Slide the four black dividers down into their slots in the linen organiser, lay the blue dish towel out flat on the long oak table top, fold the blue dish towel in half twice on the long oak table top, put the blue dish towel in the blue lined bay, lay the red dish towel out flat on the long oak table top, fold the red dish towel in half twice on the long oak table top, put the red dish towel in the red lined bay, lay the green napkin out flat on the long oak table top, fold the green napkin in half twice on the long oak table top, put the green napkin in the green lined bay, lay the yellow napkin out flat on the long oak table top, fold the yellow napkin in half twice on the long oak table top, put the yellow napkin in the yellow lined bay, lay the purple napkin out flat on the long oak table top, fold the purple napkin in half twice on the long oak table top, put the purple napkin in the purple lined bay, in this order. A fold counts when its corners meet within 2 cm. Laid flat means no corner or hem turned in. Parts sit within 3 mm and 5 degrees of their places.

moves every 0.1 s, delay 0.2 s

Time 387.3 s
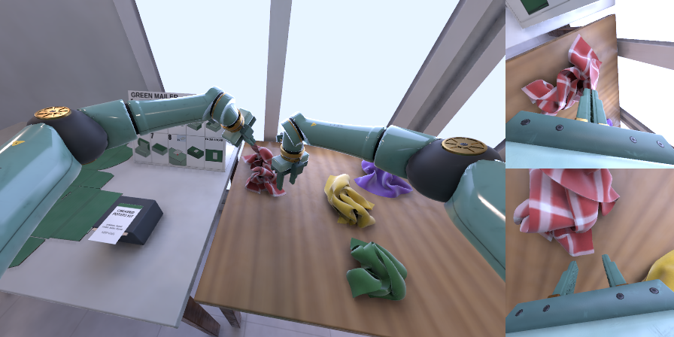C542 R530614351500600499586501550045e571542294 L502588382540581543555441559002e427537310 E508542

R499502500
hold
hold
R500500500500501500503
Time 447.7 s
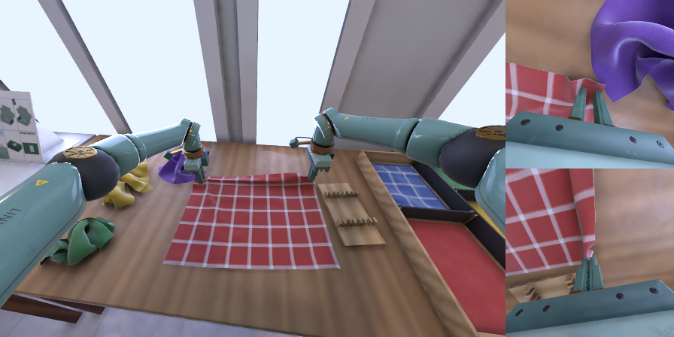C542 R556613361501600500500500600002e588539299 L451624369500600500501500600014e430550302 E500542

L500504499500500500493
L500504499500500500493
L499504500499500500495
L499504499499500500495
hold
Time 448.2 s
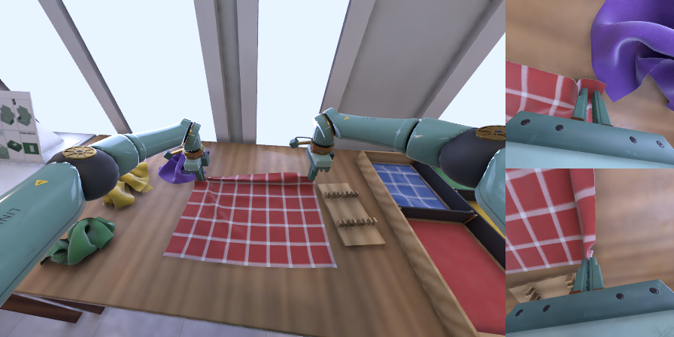C542 R556613361501600500500500600002e589539299 L451624369500600500501500600010e430550302 E500542

hold
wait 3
R500499500 L500502499
R500498499 L500498498
R500497498 L500492497
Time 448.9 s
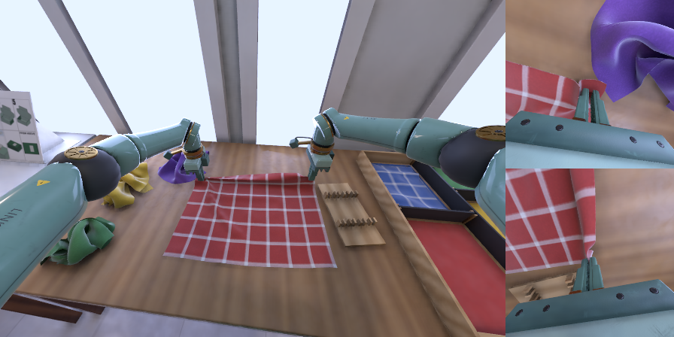C542 R556613361501600500500500600002e588539299 L451624369500600500501500600006e431550302 E500542

R500495497 L500487495
R500494496 L500484491
R500495496 L500484488
R500495496 L500485488
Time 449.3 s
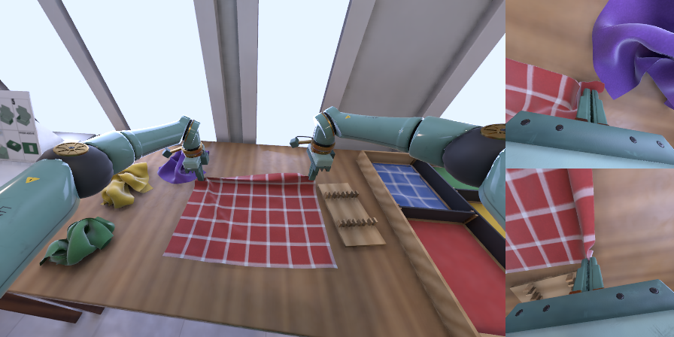C542 R556612360501600500500500600002e589538298 L451621367500600500501500600002e428548301 E500542

R500495496 L500485489
R500494497 L500486489500500500500
R500494497 L500486489
R500495496 L500486489
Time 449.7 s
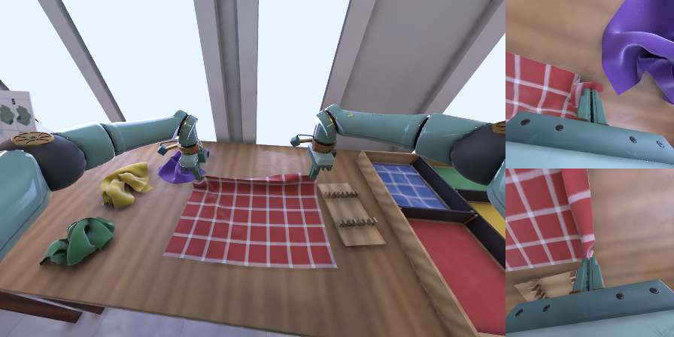C542 R556610358501600500500500600002e591537297 L451614363500600500501500600002e420542300 E500542

R500495496 L500487490
R500496497 L499490493
R500497498 L500493496
L500497497
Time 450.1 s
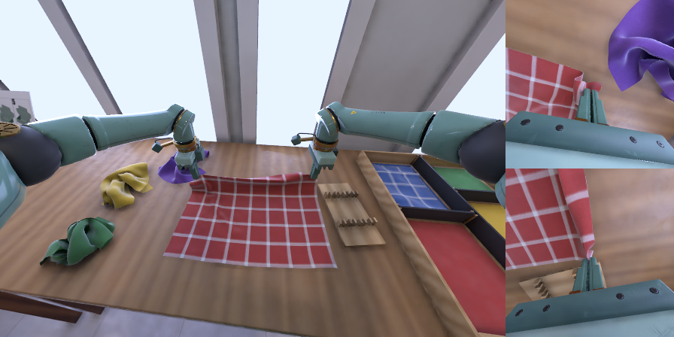C542 R556608357501600500500500600002e592535297 L451608358500600500501500600002e414537298 E500542

hold
hold
hold
hold
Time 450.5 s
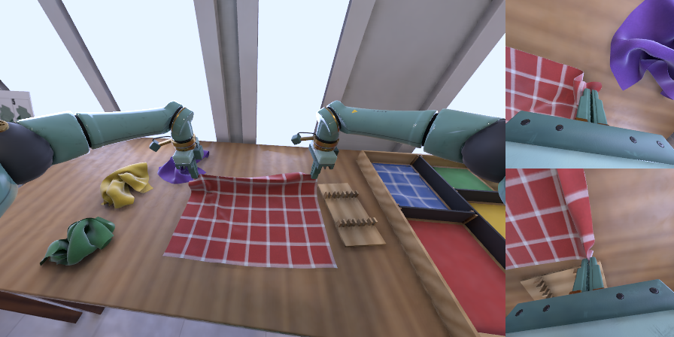C542 R556607357501600500500500600002e593535297 L451607357500600500501500600002e413536298 E500542

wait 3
L501501500
L502504500
L503509500
L504512501
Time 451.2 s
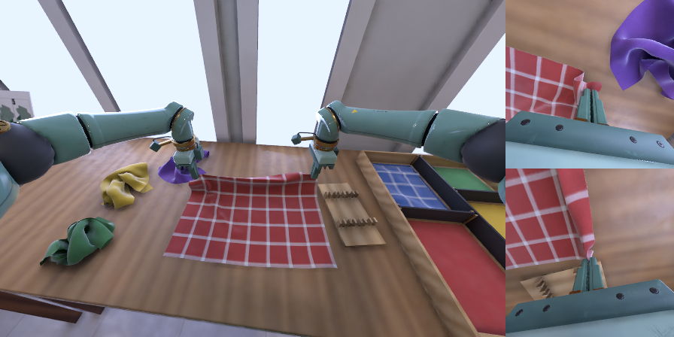C542 R556607357501600500500500600002e593535297 L451607357500600500501500600002e413537298 E500542

L506514502
L507514502
L506515502
L505514502
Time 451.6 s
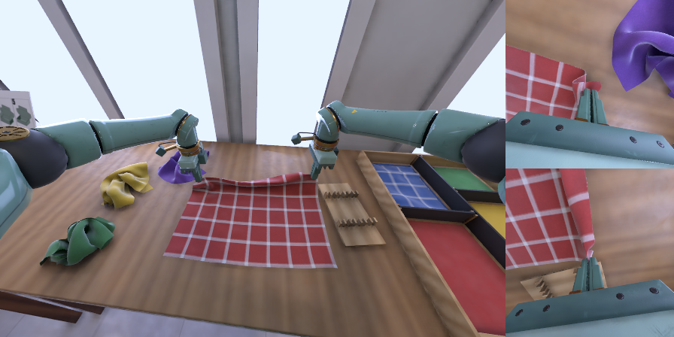C542 R556607357501600500500500600002e593535297 L453613358500600500501500600002e416540299 E500542

L504514501
L504513501
L503510501
L502506500
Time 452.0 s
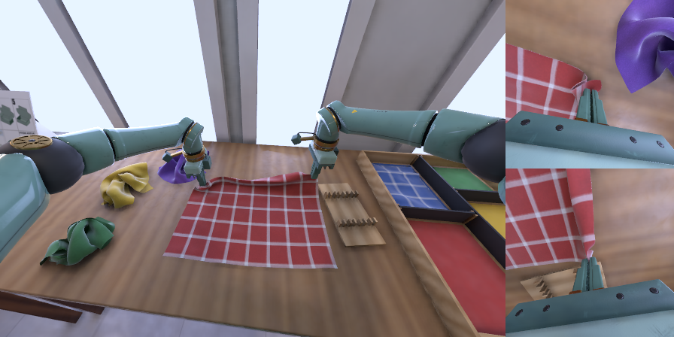C542 R556607357501600500500500600002e593535297 L455620359500600500501500600002e419544300 E500542

L501503499
L500501499
hold
hold
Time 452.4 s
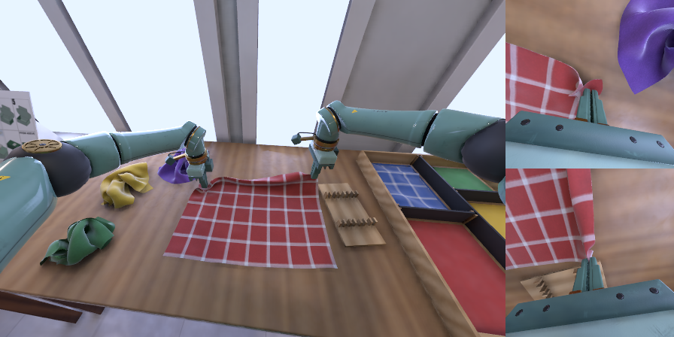C542 R556607357501600500500500600002e593535297 L456622359500600500501500600002e421546300 E500542

L500500500500500500522
hold
L500500499
hold
hold
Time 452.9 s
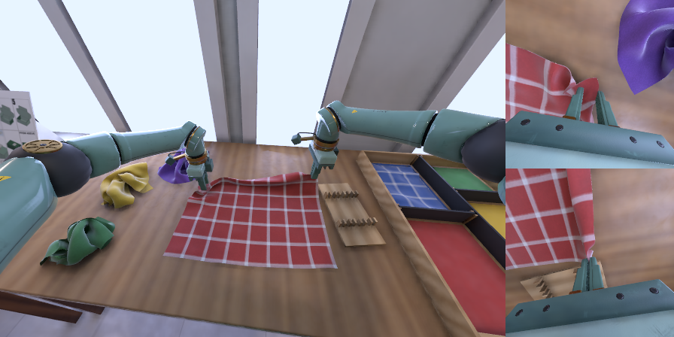C542 R556607357501600500500500600002e593535297 L456622359500600500501500600024e421546300 E500542

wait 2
L500497499
L500493499
L500488499
L500485500
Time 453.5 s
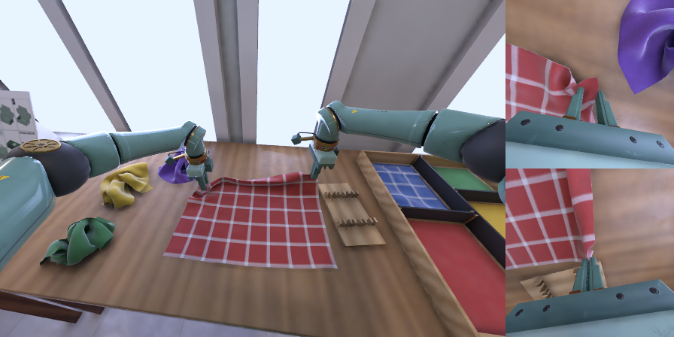C542 R556607357501600500500500600002e593535297 L456621359500600500501500600024e420546300 E500542

L500483500
L500482499
L498482500
L497483501
